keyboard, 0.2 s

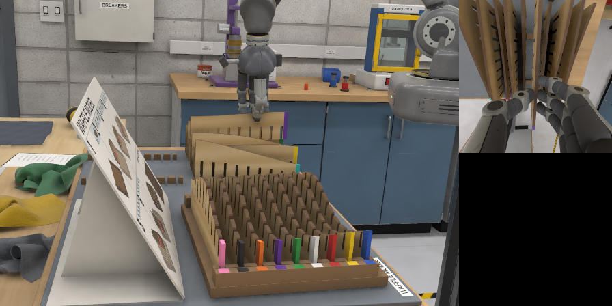R 83 273 1415, 4 100 8, -17 -7 98, 0, tips 0 -12 176, 30 11 178, 0 11 178, -30 11 178. Base. Camera 428, 1 27 96, 100 -5 0

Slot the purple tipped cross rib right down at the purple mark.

> r22 s1
